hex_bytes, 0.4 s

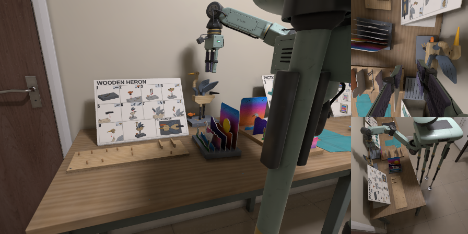R 177 48 924, 0 100 1, -34 -1 94, 31. Base. Camera 364, 0 31 95, 100 -1 0

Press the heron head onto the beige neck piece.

7266EA87F800800800BEE800800800
